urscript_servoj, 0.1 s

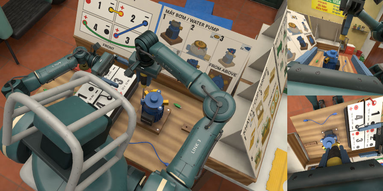R joints 112 10 -94 84 -68 92 73, 437 19 311, -1 0 -100, -2 100 0, 29. L joints 38 50 -42 92 -32 63 -85, 464 130 244, 0 -100 -1, -100 0 1, 110. Torso joints 353. Base. Camera -98 -231 1163, 48 22 -85, 47 -88 3
servoj([1.9512, 0.1743, -1.6435, 1.4625, -1.1849, 1.6094, 1.2658]) # right
rq_move(188) # right
servoj([0.6673, 0.8803, -0.7372, 1.6085, -0.5653, 1.0970, -1.4809]) # left
rq_move(1) # left
set_torso([0.353])
set_base([0.000, 0.000, 0.0000])

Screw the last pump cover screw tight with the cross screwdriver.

servoj([1.9635, 0.1755, -1.6737, 1.4704, -1.1698, 1.5795, 1.5224]) # right
rq_move(255) # right
servoj([0.6688, 0.8789, -0.7378, 1.6057, -0.5655, 1.0983, -1.4800]) # left
